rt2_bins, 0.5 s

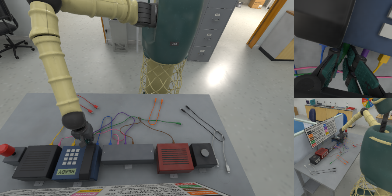R 728 -501 864, 0 0 -100, 2 -100 0, 11. Base. Camera 1024 -234 1593, -64 7 -77, 3 100 6

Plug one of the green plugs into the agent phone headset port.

0 132 129 129 128 128 128 255 128 128 128
